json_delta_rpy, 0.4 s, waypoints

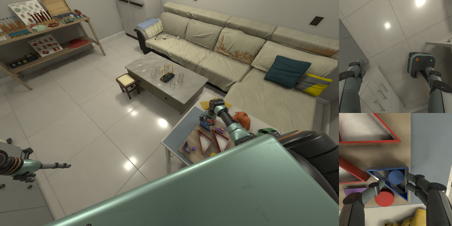R 438 -450 842, 2 1 -100, 88 48 3, 45, tips 0 -31 146, 12 30 147, -12 31 147. L 381 491 1029, 0 0 -100, 0 -100 0, 126, tips 0 75 145, 12 -74 147, -12 -74 147. Base. Head -20 56. Camera 120 -24 1635, 53 -19 -83, -34 -94 0

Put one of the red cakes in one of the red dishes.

{"right": {"position": {"x": 0.3, "y": -13.9, "z": 5.3}, "rotation": {"roll": 0.0, "pitch": 0.1, "yaw": -5.3}, "grip": 0.54, "thumb": {"thumb_x": 0.0, "thumb_y": -12.0, "thumb_z": 0.0}, "index": {"index_x": 0.0, "index_y": 12.0, "index_z": 0.0}, "middle": {"middle_x": 0.0, "middle_y": 12.0, "middle_z": 0.0}}, "base": {"forward": 0.0, "left": 0.1, "turn_left": 0.0}}
